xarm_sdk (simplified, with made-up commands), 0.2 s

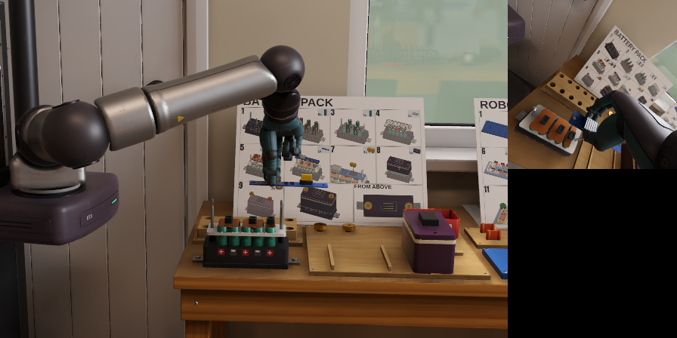R 491 28 153, 1 0 -100, -16 99 0, 19, tips 15 28 124, 24 61 125, 7 62 125, -10 42 57, -22 41 51. Base. Camera 734 -1326 475, -20 96 -22, 98 20 1
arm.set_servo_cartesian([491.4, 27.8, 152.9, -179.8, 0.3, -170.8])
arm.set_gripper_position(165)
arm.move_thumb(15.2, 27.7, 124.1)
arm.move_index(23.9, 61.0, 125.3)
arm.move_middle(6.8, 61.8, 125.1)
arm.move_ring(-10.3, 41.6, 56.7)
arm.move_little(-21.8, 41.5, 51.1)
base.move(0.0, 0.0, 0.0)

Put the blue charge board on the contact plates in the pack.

arm.set_servo_cartesian([436.2, 6.9, 156.4, -179.9, -0.2, -170.7])
arm.set_gripper_position(35)
arm.move_thumb(17.2, 48.9, 117.2)
arm.move_index(21.8, 50.4, 122.3)
arm.move_middle(6.0, 52.1, 121.1)
arm.move_ring(-10.5, 41.5, 56.9)
arm.move_little(-21.4, 41.5, 50.9)
base.move(-0.1, 0.0, 0.0)
